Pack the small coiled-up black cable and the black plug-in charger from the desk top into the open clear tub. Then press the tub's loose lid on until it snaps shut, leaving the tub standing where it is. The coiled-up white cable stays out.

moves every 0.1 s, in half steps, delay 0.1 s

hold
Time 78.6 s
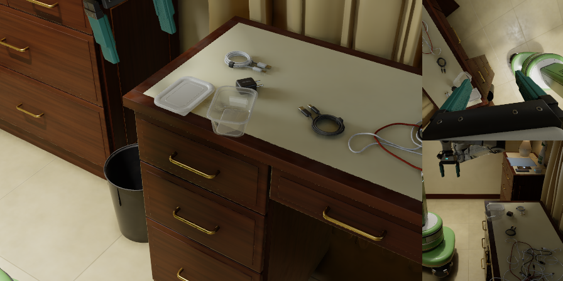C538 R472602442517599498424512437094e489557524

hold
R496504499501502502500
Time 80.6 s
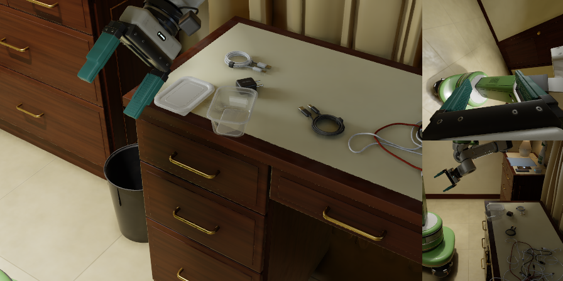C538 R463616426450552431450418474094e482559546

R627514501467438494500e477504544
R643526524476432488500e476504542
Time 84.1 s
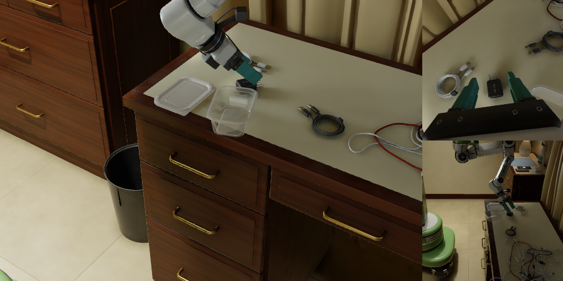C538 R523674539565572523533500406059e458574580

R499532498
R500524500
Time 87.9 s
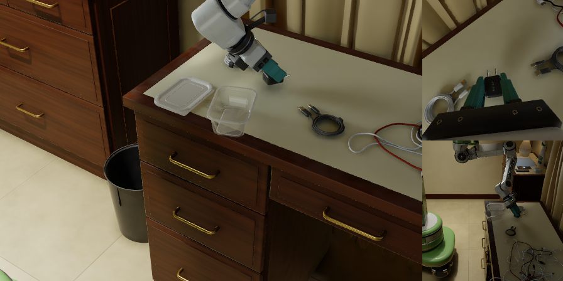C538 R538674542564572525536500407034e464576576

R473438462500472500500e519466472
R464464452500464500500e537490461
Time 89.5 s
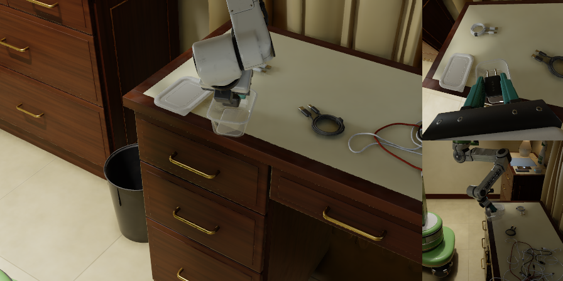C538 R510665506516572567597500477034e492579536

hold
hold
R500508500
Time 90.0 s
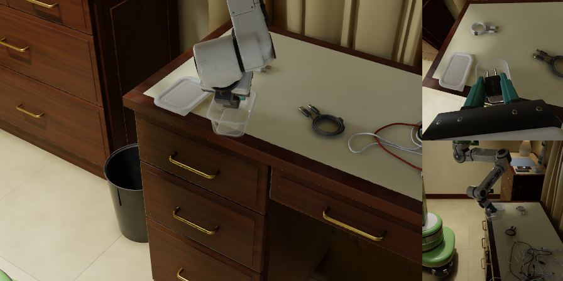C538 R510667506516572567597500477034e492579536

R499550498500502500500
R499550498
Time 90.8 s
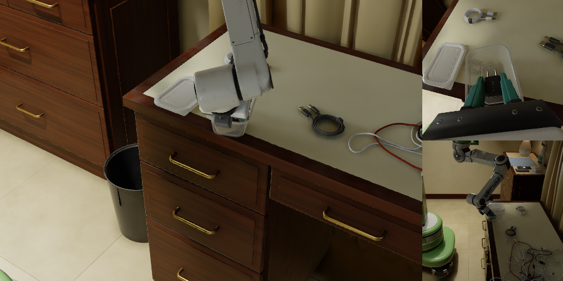C538 R510680506516572567597500476035e494589533

hold
hold
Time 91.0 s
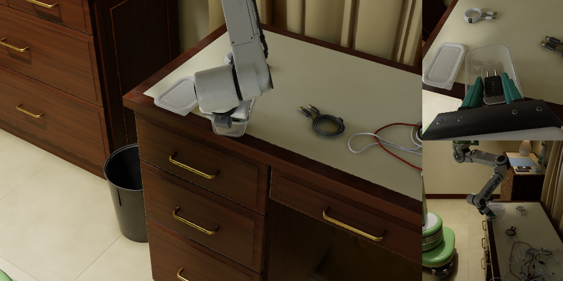C538 R510680506516572567597500476040e494589533

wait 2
R500486500
R500468500
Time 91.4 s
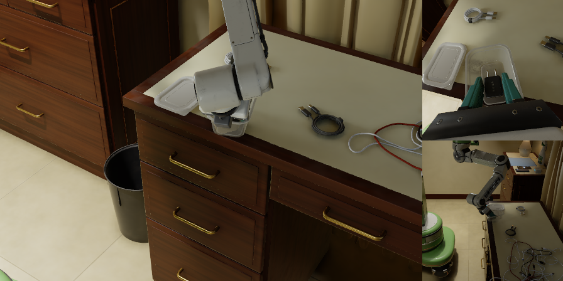C538 R510680506516572567597500476040e494589533

R500440500
R506422500500504500480e489438513
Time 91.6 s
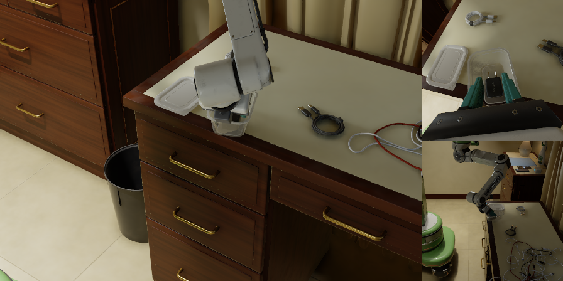C538 R510676506516572567597500476040e494588534

R534430497500520500500
R565452495502538499500
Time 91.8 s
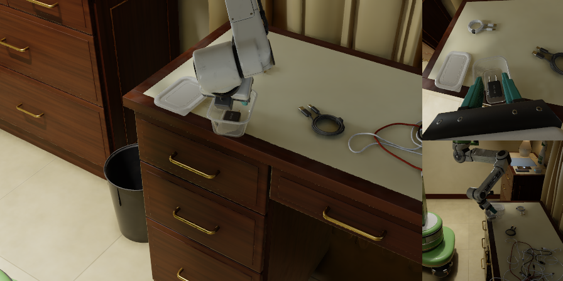C538 R512667506518572567596500473040e493581535

R585480494503550497500
R594500493503556497500e494476502
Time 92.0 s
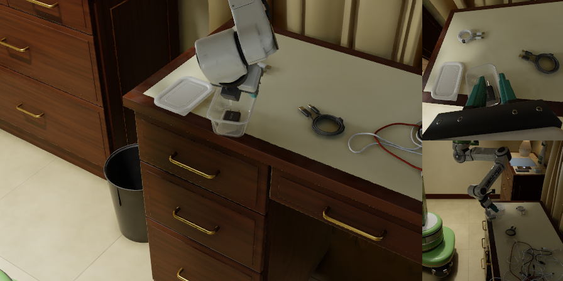C538 R520663505529572563591500458024e492576536

R597512492503558497500e495484505
R597512490501558498500e493488512
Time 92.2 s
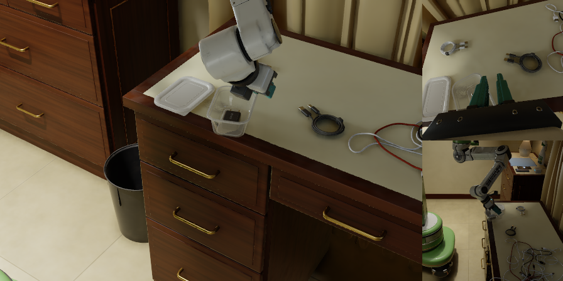C538 R530664505542571557581500441020e491574536

R587512491501556498500
R577510492501548498500
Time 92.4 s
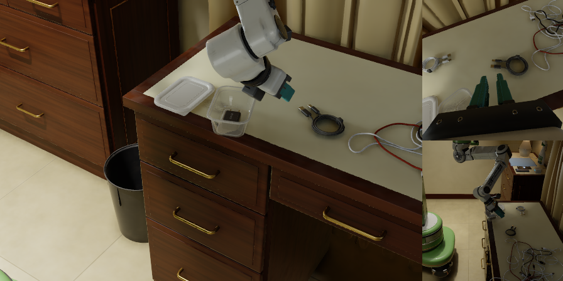C538 R540665504553570548567500426020e490572537

R556506493501536498500
R534504495499524498500
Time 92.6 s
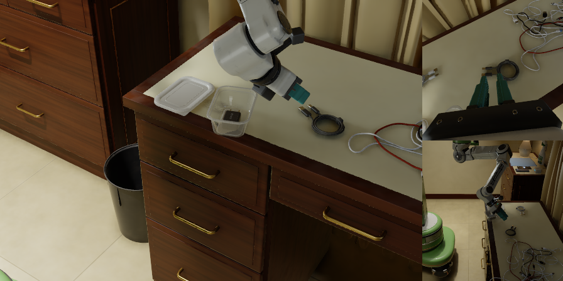C538 R547666503561569539554501416020e490572539

R516502498
hold
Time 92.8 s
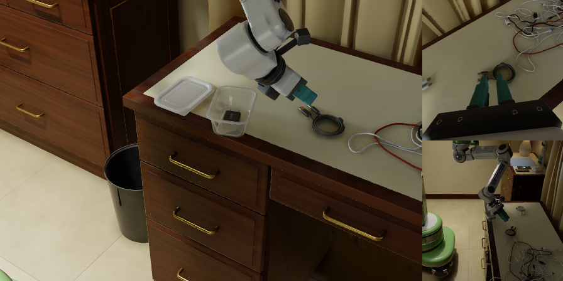C538 R550666503563569535548500412020e489572540

hold
hold
R507508504
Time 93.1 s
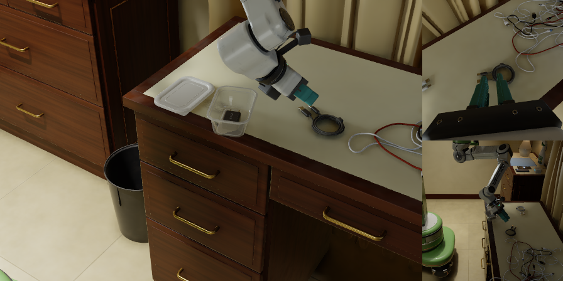C538 R550666503564569535548500412020e489572541

R517518510
R534534518500502500500
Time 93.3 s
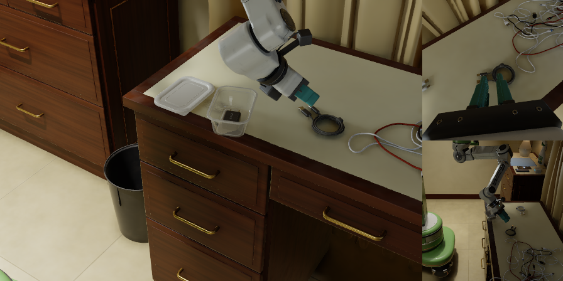C538 R551668503564569535548500412020e489573541

R546546523e508534498
R541552522
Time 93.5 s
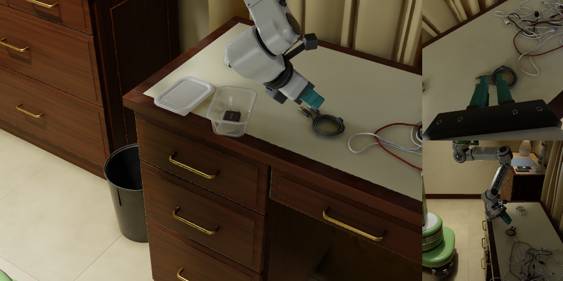C538 R555672505564569534547500412020e489576541

R531546514
R515538508
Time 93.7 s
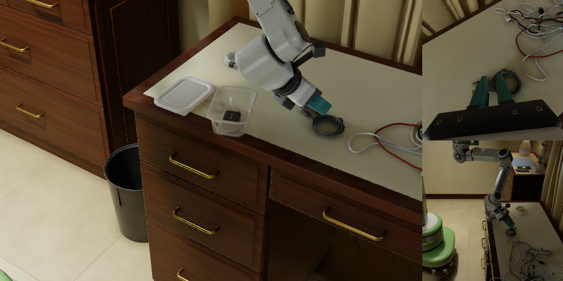C538 R560677508564569534547500412020e491580540

R505528503
R500514500
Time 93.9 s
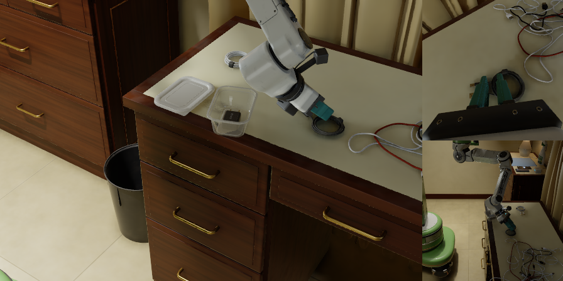C538 R561681508564569534547500412020e491584540

hold
hold
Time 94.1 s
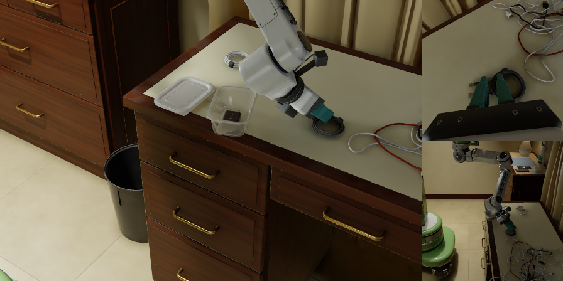C538 R561682508564569534547500412020e491585540

R498504499500500500479
hold
hold
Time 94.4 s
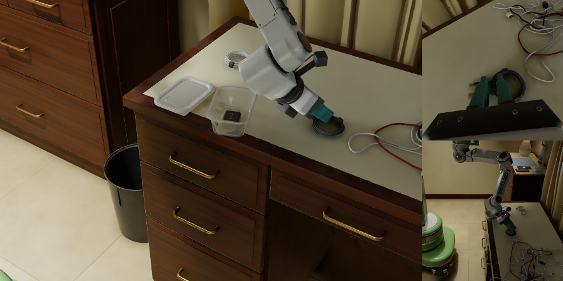C538 R561682508564568534547500412021e491585540

R500504500
hold
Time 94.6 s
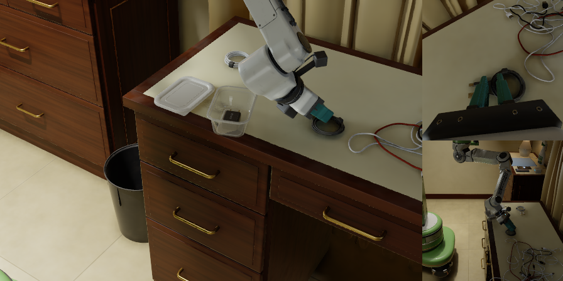C538 R561682508564568534547500412020e491585540

hold
hold
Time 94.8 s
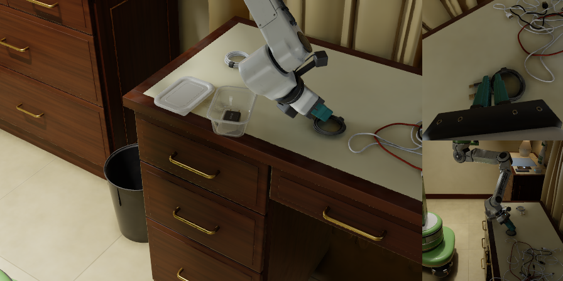C538 R561682508564568535547500412012e491585540

hold
R498502501
R498492501
R498476501
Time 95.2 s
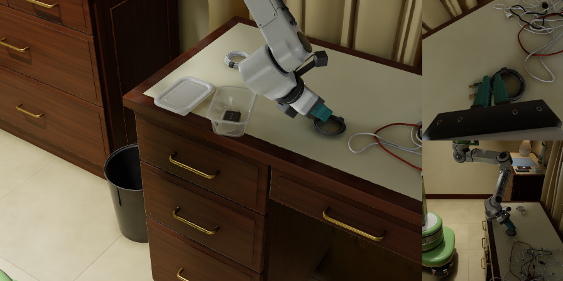C538 R561682508564568534547500412012e491585540

R494446500498504501500
R483426498500508500500e482432517
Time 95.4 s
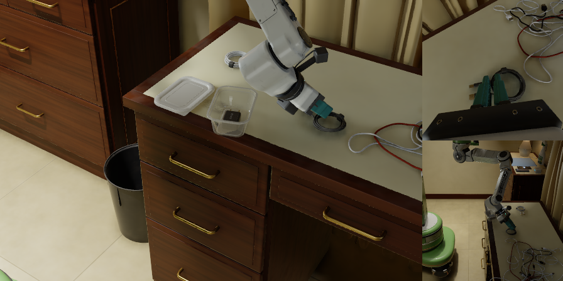C538 R561678508564569534547500412012e491583541

R459428501500518500500e468436544
R435444499500528500500e456452566
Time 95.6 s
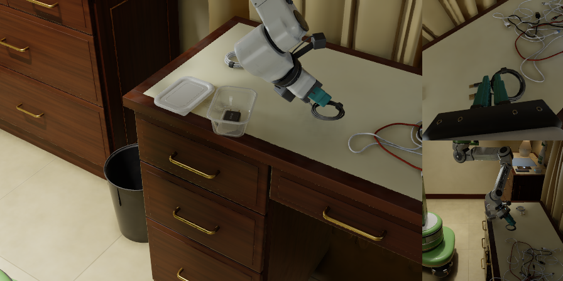C538 R559670508566569531543500410012e489577543

R421468505500534500500e451464571
R415490500500536500500e451482571
